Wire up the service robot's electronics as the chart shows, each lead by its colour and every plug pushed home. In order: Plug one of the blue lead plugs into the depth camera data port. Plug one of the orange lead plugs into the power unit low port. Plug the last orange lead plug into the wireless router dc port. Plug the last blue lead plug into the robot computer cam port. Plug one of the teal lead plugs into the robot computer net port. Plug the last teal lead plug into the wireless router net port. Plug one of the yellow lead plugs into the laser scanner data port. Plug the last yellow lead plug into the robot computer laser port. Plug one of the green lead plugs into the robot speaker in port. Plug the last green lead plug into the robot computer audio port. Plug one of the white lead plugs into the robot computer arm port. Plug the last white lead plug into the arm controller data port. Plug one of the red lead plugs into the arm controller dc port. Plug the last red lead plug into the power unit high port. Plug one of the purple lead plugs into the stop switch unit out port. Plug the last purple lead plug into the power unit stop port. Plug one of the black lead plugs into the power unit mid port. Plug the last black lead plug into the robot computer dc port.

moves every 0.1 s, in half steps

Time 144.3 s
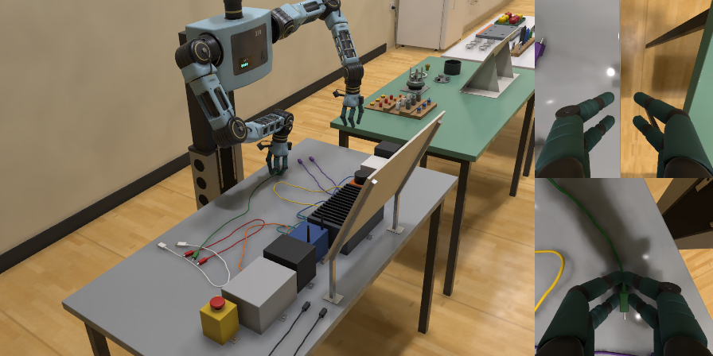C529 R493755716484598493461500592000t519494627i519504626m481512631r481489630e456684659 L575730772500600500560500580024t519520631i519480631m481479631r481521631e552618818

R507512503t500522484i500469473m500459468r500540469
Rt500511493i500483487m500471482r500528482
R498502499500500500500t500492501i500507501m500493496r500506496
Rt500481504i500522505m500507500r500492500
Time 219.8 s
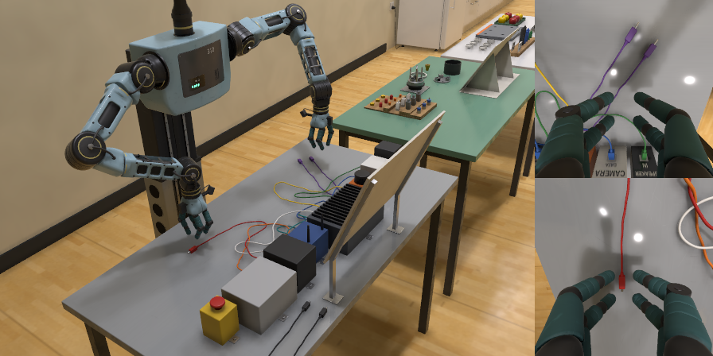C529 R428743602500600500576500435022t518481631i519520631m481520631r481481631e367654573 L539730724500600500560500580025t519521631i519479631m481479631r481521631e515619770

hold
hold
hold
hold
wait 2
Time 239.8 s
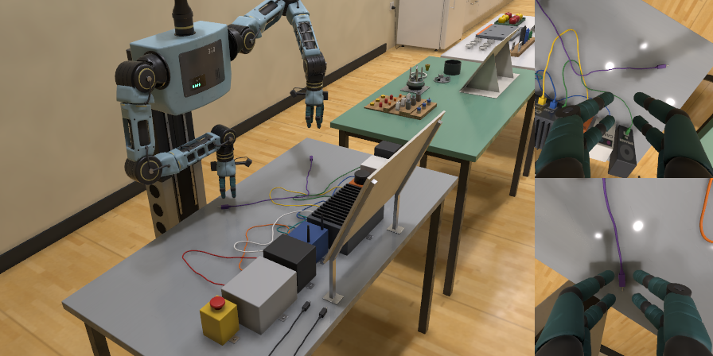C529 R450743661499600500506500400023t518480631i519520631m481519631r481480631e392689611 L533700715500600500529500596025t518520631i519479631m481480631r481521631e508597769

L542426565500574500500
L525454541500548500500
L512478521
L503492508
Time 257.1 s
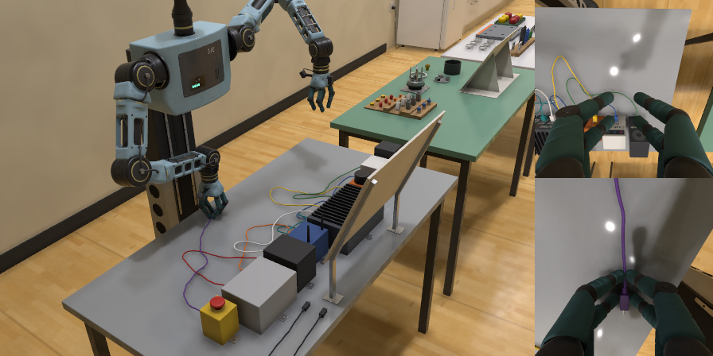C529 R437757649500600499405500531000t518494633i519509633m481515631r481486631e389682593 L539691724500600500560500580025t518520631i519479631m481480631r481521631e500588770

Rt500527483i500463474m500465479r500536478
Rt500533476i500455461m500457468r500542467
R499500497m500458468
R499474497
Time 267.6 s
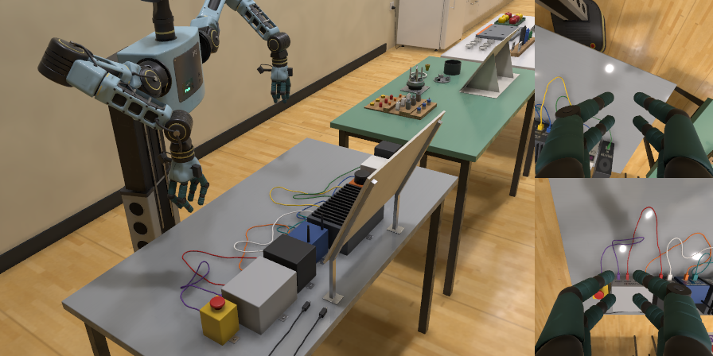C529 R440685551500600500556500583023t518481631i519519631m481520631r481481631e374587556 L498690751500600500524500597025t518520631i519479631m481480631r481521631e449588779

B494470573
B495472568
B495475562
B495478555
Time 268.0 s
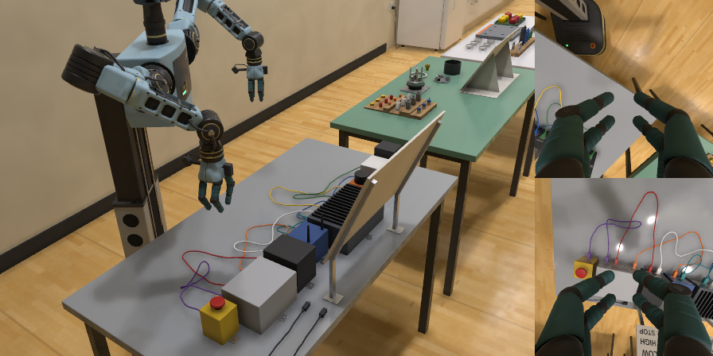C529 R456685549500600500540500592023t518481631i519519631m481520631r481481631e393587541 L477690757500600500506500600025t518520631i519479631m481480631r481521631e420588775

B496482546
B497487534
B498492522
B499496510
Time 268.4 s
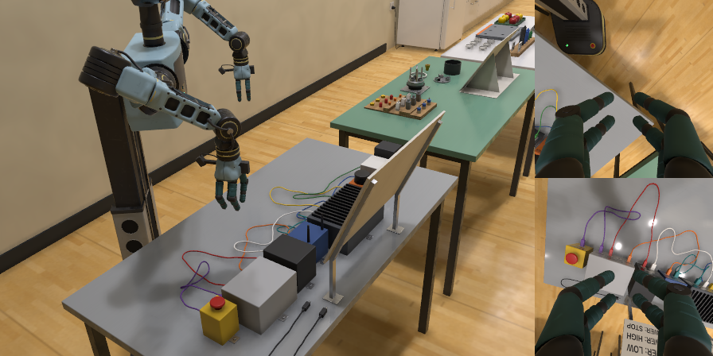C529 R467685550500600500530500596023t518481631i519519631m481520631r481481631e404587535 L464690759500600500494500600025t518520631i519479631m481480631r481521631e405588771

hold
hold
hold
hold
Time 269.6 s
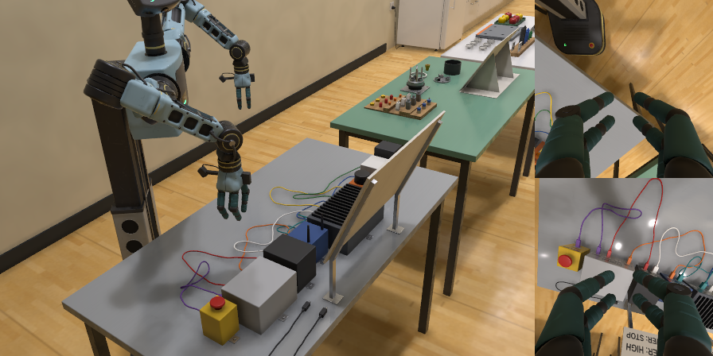C529 R467695551500600500530500596023t518481631i519519631m481520631r481481631e405595535 L464700759500600500494500600025t518520631i519479631m481480631r481521631e405596771

R500556500e501556498 L498558499e502556501
R498552499e500554500 L498554499e500554500
R498552499e500554500 L498552499e500554500
R498552499e500554500 L497552501e500554500
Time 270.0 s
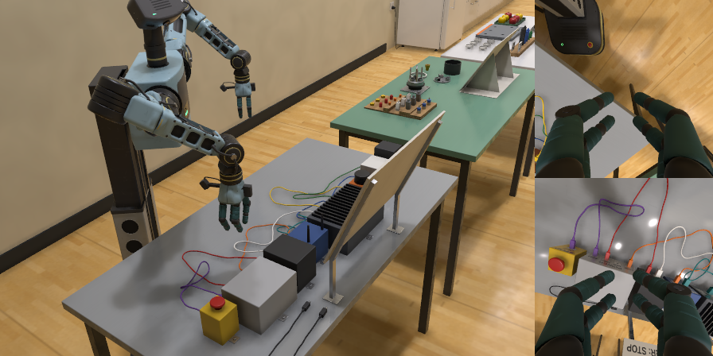C529 R467704551500600500530500596023t518481631i519519631m481520631r481481631e406604535 L464709759500600500494500600025t518520631i519479631m481480631r481521631e405605771

R498554499e500554500 L497552501e500554500
R498552499e500552500 L497552501e500554500
R497550501e500552500 L498550499e500552500
R497550501e500550500 L498550499e500552500
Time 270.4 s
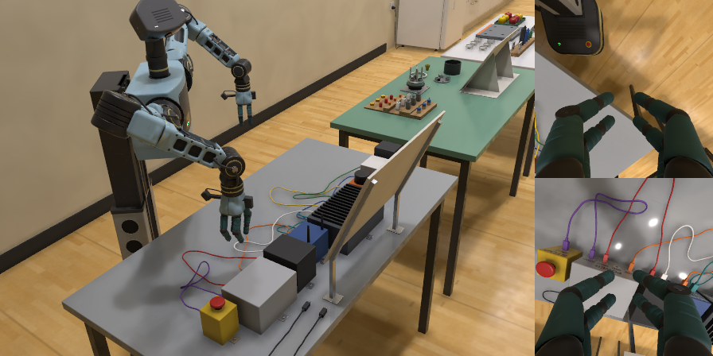C529 R467712551500600500530500596023t518481631i519519631m481520631r481481631e406613534 L464718759500600500494500600025t518520631i519479631m481480631r481521631e405614771

R497550501e500550500 L498550499e500550500
R498550499e500550500 L498550499e500550500
R498546499e499550502 L498546499e499548497
R498538499e494548504 L500538500e494544495
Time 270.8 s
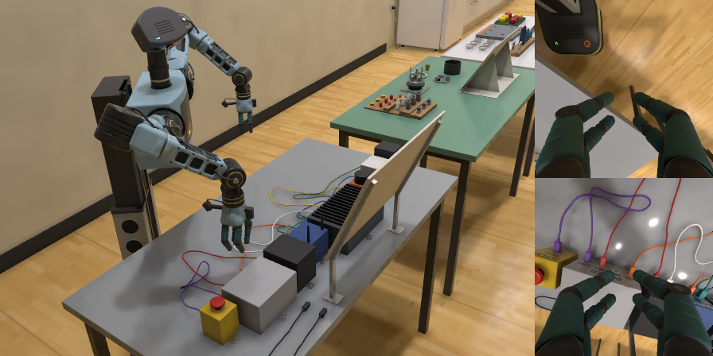C529 R467721551500600500530500595023t518481631i519519631m481520631r481481631e406621535 L464726759500600500494500600025t518520631i519479631m481480631r481521631e405622771

R500524500e494534504 L499524502e494532495
L497512501
R497504501
hold
hold
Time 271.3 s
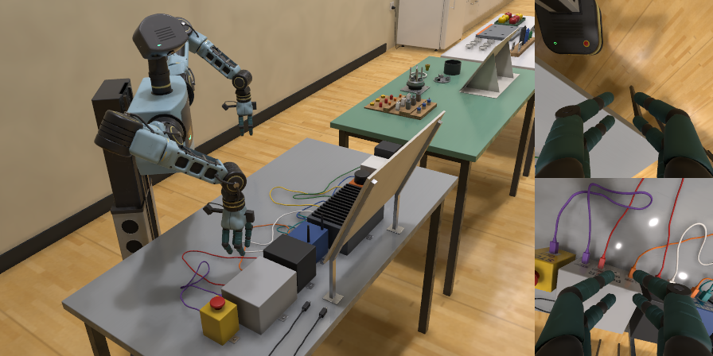C529 R467723551500600500530500596023t518481631i519519631m481520631r481481631e405625535 L464728759500600500494500600025t518520631i519479631m481480631r481521631e404626770

hold
hold
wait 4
R518498482500486500500
R539494461500468500500
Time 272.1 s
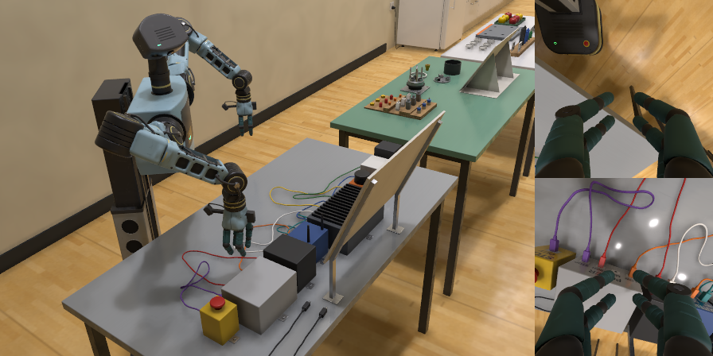C529 R468723549500600500526500597023t518481631i519519631m481520631r481481631e405626535 L464728760500600500494500600025t518520631i519479631m481480631r481521631e404626770

R564492435500448500500
R582490417500434500500
R593488407500426500500
R600488404498422499500
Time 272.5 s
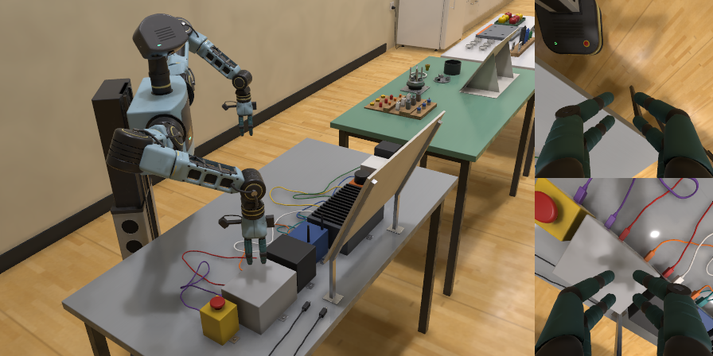C529 R482721536499600501489499599023t518481631i519519631m481520631r481481631e411634530 L464728759500600500494500600025t518520631i519479631m481480631r481521631e404626770

R603490405499420497500
R603496410499418497500
R602504418497418496500
R597514422496422498500
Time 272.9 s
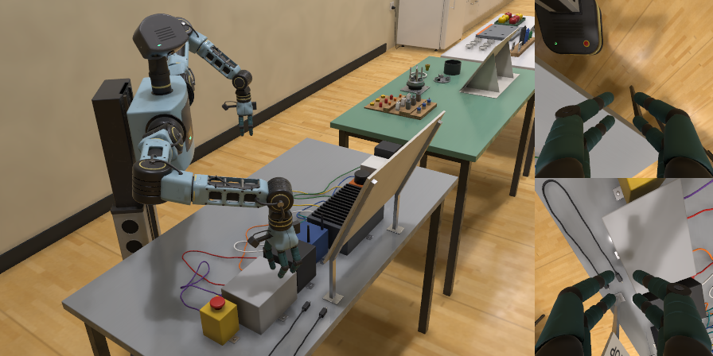C529 R499720521500600501445499583023t518481631i519519631m481520631r481481631e422653525 L464728759500600500494500600025t518520631i519479631m481480631r481521631e404626770

R592526433496426498500
R586536446498434499500
R572548466498446499500
R558558481496462500500
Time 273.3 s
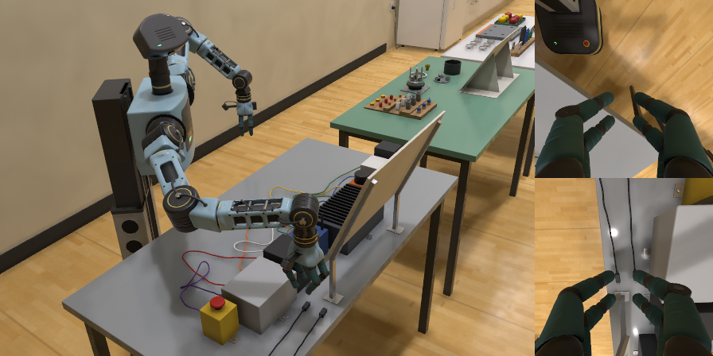C529 R512725513500600502421498561023t518481631i519519631m481520631r481481631e438676530 L464728759500600500494500600025t518520631i519479631m481480631r481521631e404626770

R541566493494478499500
R527570500
R519568502496496498500
R514562502
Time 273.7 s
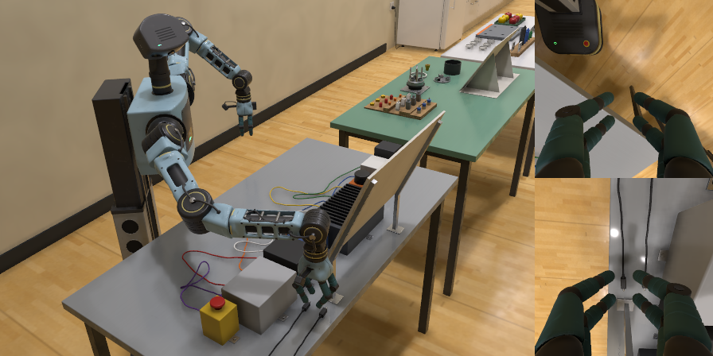C529 R518738512499600501415499553023t518481631i519519631m481520631r481481631e445682535 L464728759500600500494500600025t518520631i519479631m481480631r481521631e404626770

R508542502
R504522502
hold
hold
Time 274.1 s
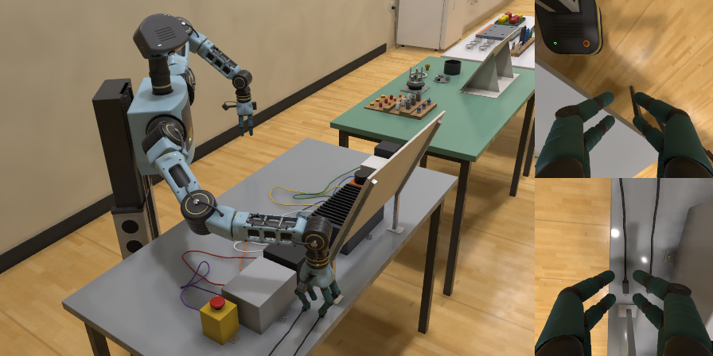C529 R519742512500600500415500553023t518481631i519519631m481520631r481481631e446684537 L464728759500600500494500600025t518520631i519479631m481480631r481521631e404626770

hold
hold
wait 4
R500516509
R502534514
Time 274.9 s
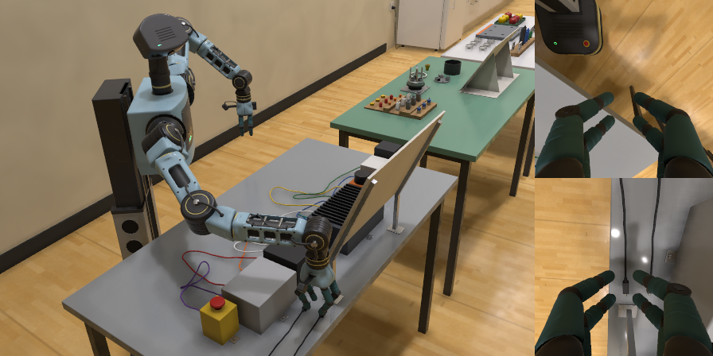C529 R519744513500600500415500553023t518481631i519519631m481520631r481481631e446684537 L464728759500600500494500600025t518520631i519479631m481480631r481521631e404626770

R503552517500498500500
R504558515
R501558512
R499552506m500499500r500501500
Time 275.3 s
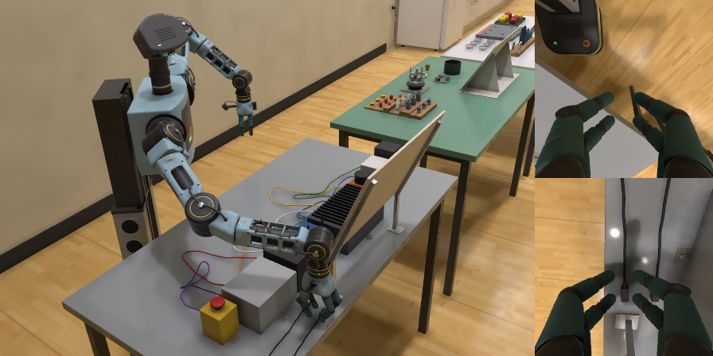C529 R520753515500600500415499552023t518481631i519519631m481520631r481481631e448687539 L464728759500600500494500600025t518520631i519479631m481480631r481521631e404626770

R498538504t500505499i500492498m500491498r500508498
R499524502t500504500i500496500m500495500r500505500
Rt500504500i500496500m500495500r500504500
Rt500503501i500497501m500497501r500503501
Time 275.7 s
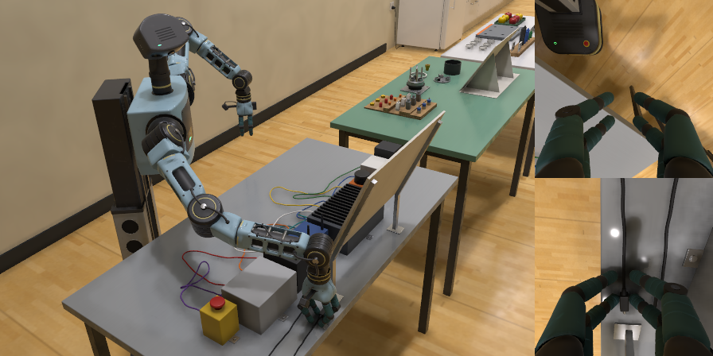C529 R520757515500600500415500552014t518485631i519515631m481514631r481486631e449689541 L464728759500600500494500600025t518520631i519479631m481480631r481521631e404626770

R497502501t500504501i500497501m500496501r500504501
Rt500504500i500496500m500495500
Rt500505500i500495500m500500499r500499500
Rt500506500i500495500m500500499r500500499
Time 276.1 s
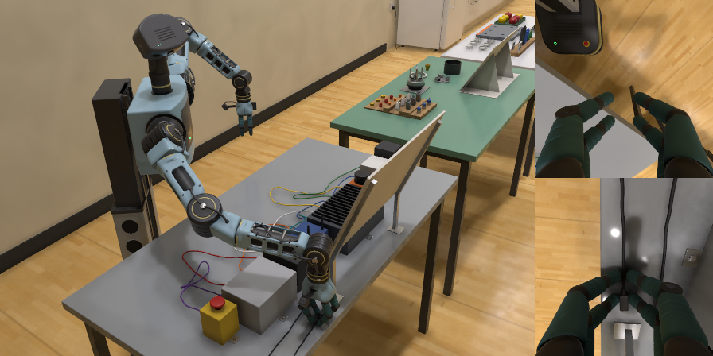C529 R520757515500600500415500552004t518490631i519510631m481513631r481487632e449689541 L464728760500600500494500600025t518520631i519479631m481480631r481521631e404626770

Ri500495500
Rt500505500i500495500
Rt500506500i500495500
Ri500494500
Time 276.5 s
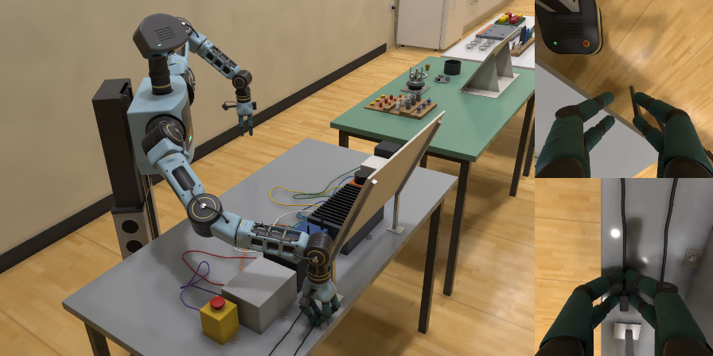C529 R520757515500600499415500552000t518493632i519508632m481514631r481486631e449689541 L464729760500600500494500600025t518520631i519479631m481480631r481521631e404626770

Rt500507499i500493499
Rt500510495i500486494m500488496r500512496
Rt500522487i500469480m500471485r500529485
Rt500532477i500457463m500459470r500541470
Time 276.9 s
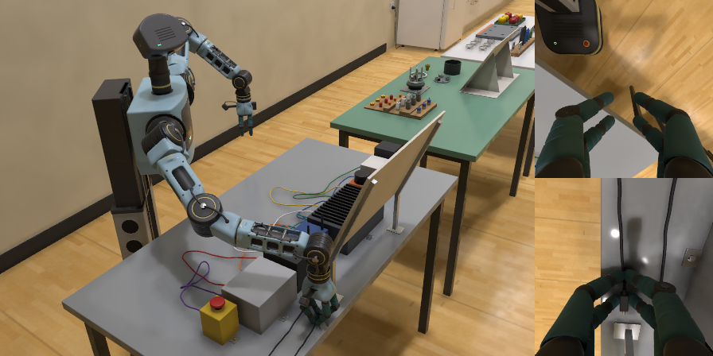C529 R520757515500600499415500552000t518494632i519507632m481512631r481489631e449689541 L464729760500600500494500600025t518520631i519479631m481480631r481521631e404626770

Rt500533476i500456461m500458467r500542467
R498500499
R496478498
R495452496
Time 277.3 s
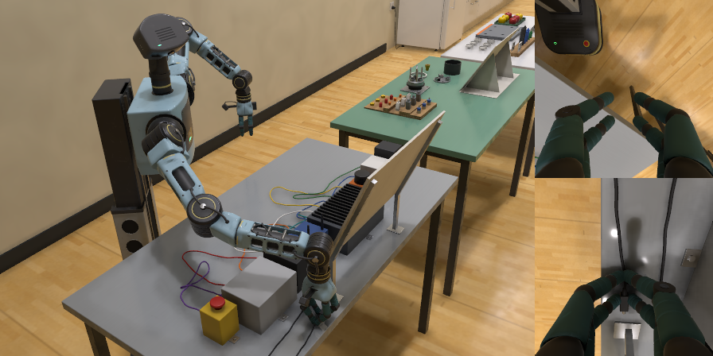C529 R520756515500600500415500552000t518496631i519505631m481512631r481489630e449689540 L464728759500600500494500600025t518520631i519479631m481480631r481521631e404626770

R494424495
R489408495
R484396497500502500500
R482386496500504500500
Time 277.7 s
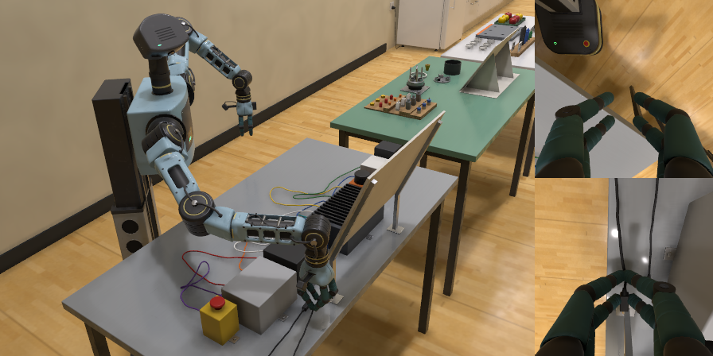C529 R518741514500600499415500553000t518496631i519505631m481512631r481489630e445684536 L464728759500600500494500600025t518520631i519479631m481480631r481521631e404626770

R478378496500506500500
R476372495502506501500
R471368495502508501500
R471364495502508501500
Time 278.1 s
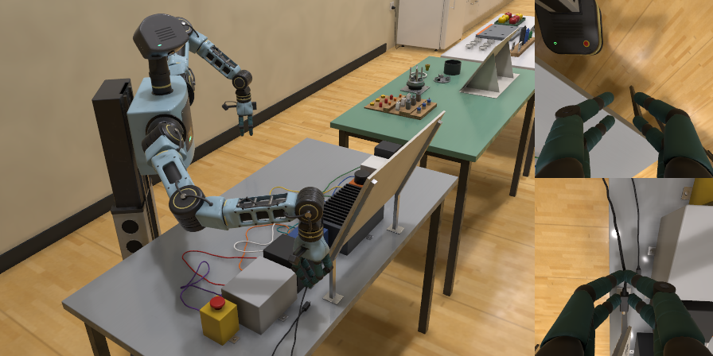C529 R515720513501600499417501556000t518496631i519505631m481512631r481489630e441677532 L464728759500600500494500600025t518520631i519479631m481480631r481521631e404626770

R471362495502508501500
R471366495502506501500e500454491
R473382496502506501500e502452492
R478402496e500458496
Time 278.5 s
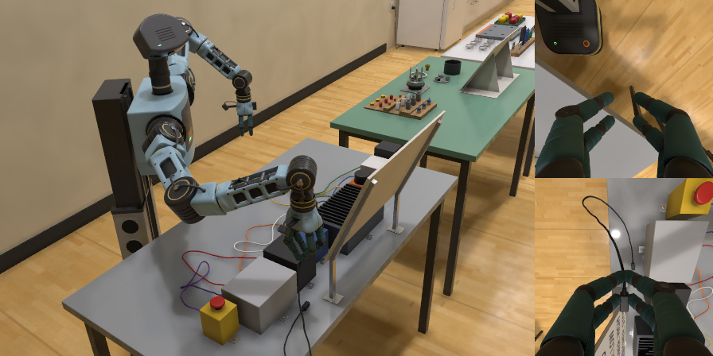C529 R511699513501600500419501559000t518496631i519505631m481512631r481489630e440670530 L464728759500600500494500600025t518520631i519479631m481480631r481521631e404626770

R483436498502504501500e504470497
hold
hold
hold
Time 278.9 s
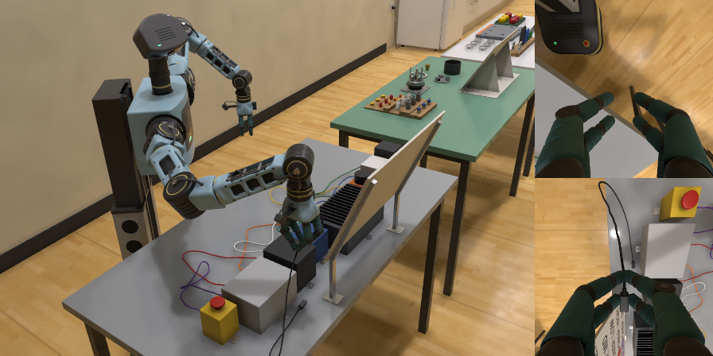C529 R509693512500600500420500560000t518496631i519505631m481512631r481489630e440666530 L464728759500600500494500600025t518520631i519479631m481480631r481521631e404626770

hold
hold
hold
hold
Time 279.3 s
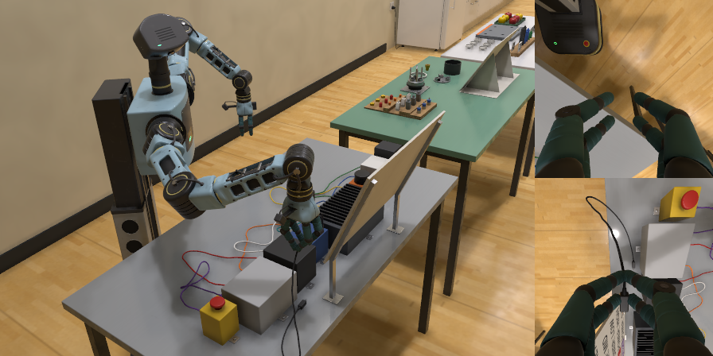C529 R509693512500600501420500560000t518496631i519505631m481512631r481489630e440666530 L464728759500600500494500600025t518520631i519479631m481480631r481521631e404626770

hold
hold
hold
hold
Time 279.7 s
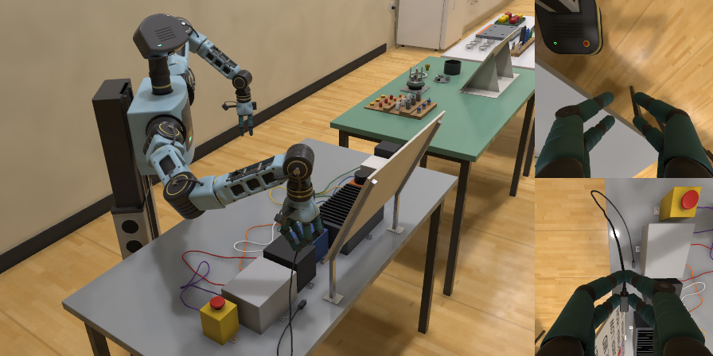C529 R510693512500600501420500560000t518496631i519505631m481512631r481489630e440666530 L464728759500600500494500600025t518520631i519479631m481480631r481521631e404626770

hold
hold
hold
hold
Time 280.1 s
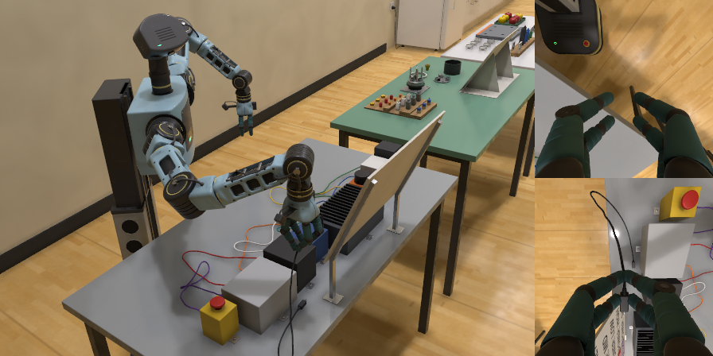C529 R510693512500600500420500560000t518496631i519505631m481512631r481489630e440666530 L464728759500600500494500600025t518520631i519479631m481480631r481521631e404626770

hold
hold
hold
hold
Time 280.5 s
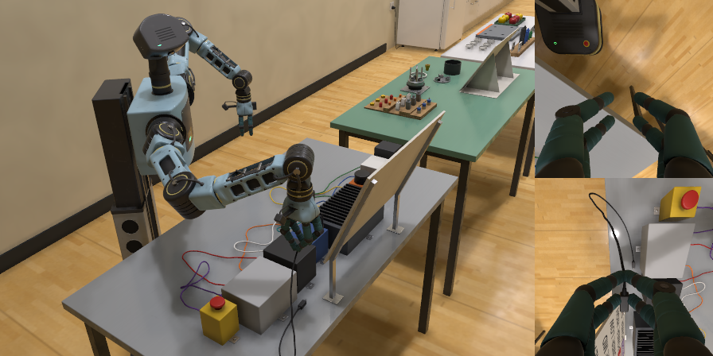C529 R510693512500600500420500560000t518496631i519505631m481512631r481489630e440666530 L464728759500600500494500600025t518520631i519479631m481480631r481521631e404626770

hold
hold
hold
hold
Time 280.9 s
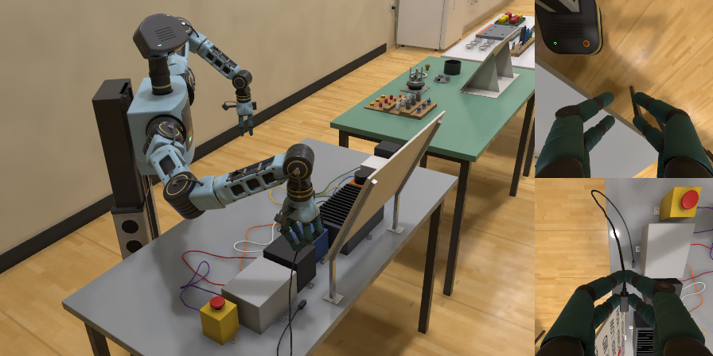C529 R509693512500600501420500560000t518496631i519505631m481512631r481489630e440666530 L464728759500600500494500600025t518520631i519479631m481480631r481521631e404626770

hold
hold
hold
hold
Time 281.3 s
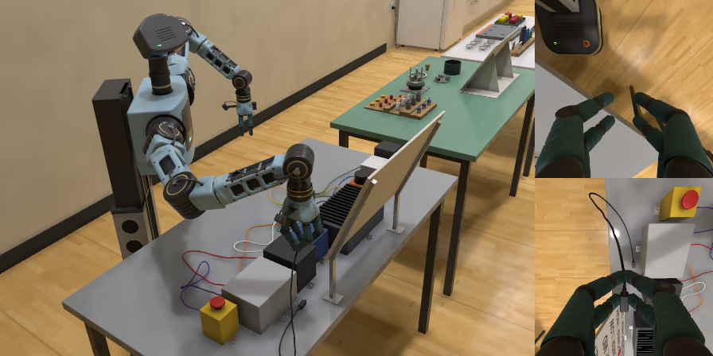C529 R510693512500600500420500560000t518496631i519505631m481512631r481489630e440666530 L464728759500600500494500600025t518520631i519479631m481480631r481521631e404626770

hold
hold
hold
hold
hold
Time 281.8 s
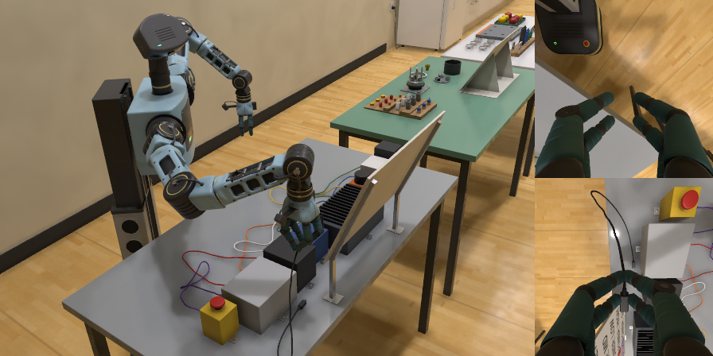C529 R510693512500600500420500560000t518496631i519505631m481512631r481489630e440666530 L464728759500600500494500600025t518520631i519479631m481480631r481521631e404626770

hold
hold
R497494501 L499494502
R497484501e502486501 L499486502e502488501
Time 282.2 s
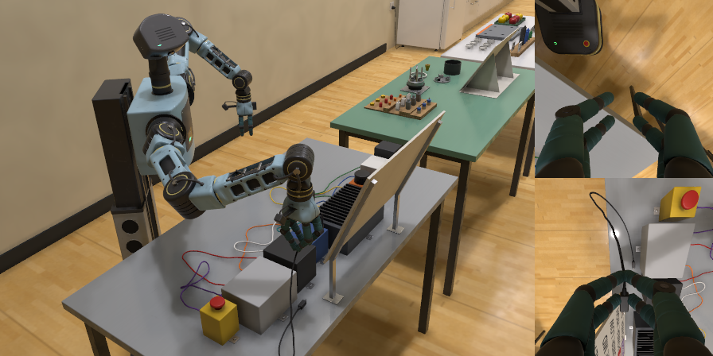C529 R509693512500600500420500560000t518496631i519505631m481512631r481489630e440666530 L464728759500600500494500600025t518520631i519479631m481480631r481521631e404626770

R497472501e502472501 L497472501e502474501
R497458501e502458501 L497460501e504458502
R497446501e502450501 L497448501e500448500
R497434501e507446503 L498436499e496442498
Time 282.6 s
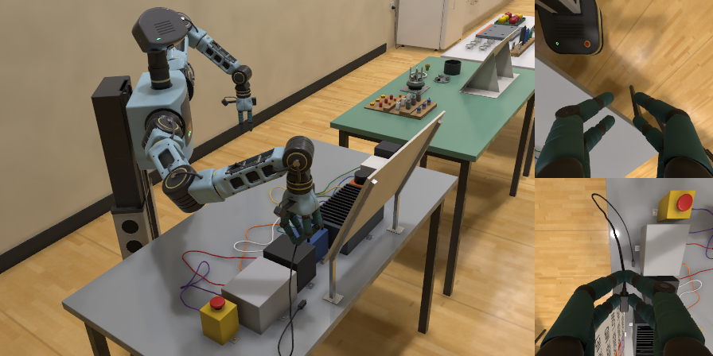C529 R509687512500600500420500560000t518496631i519505631m481512631r481489630e441660530 L464722759500600500494500600025t518520631i519479631m481480631r481521631e404620770

R497432501e505444503 L498434499e495442497
R497440501e504446502 L497440501e498446499
R497446501e502446501 L497446501e500448500
R497446501e502448501 L497446501e500448500
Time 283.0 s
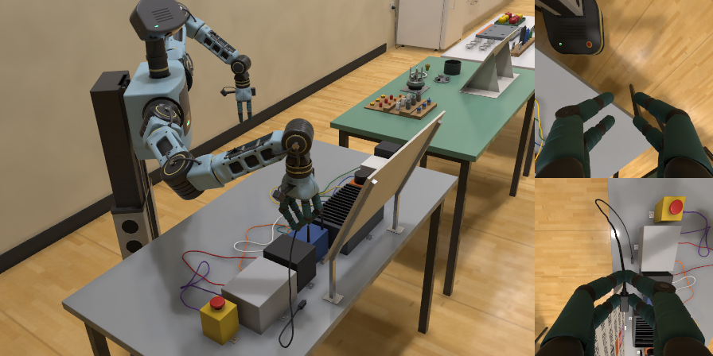C529 R509677512500600501420500560000t518496631i519505631m481512631r481489630e441651530 L464712759500600500494500600025t518520631i519479631m481480631r481521631e403611770

R497446501e502448501 L499448502e502450501
R497446501e502448501 L497446501e502450501
R497448501e502448501 L497450501e504450502
R499446502e502448501 L497448501e502448501
